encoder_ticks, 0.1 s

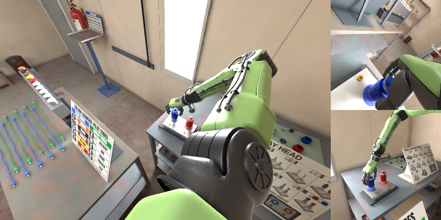R joints -53 92 90 8 73, 368 -506 941, 3 -9 -100, 94 34 0, 57, tips 15 11 124, 24 83 126, 7 83 125, -10 41 66. Torso joints 836. Base. Head -52 50. Camera 97 -61 1587, 40 -51 -77, -79 -61 0
1445,3095,3072,2139,2875,57,15,11,124,24,83,126,7,83,125,-10,41,66,836,0,0,2048,1455,2617

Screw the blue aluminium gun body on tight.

1444,3094,3071,2139,2877,55,15,13,124,24,81,125,7,81,125,-10,41,65,836,0,0,2048,1456,2617
